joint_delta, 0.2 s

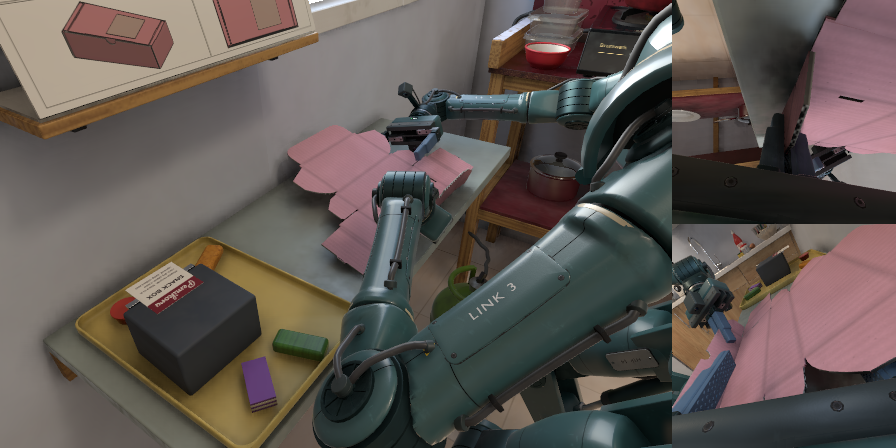R joints 49 27 -48 52 -49 81 -80, 537 -94 56, -12 98 -17, 96 7 -27, 108. L joints 33 48 -57 125 59 -50 148, 384 47 30, 27 -69 -67, 95 7 30, 3. Torso joints 326. Base. Camera 68 621 475, 54 -61 -58, -76 -65 -2

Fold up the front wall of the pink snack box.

R500500500501500499500500 L500499500500499499501514
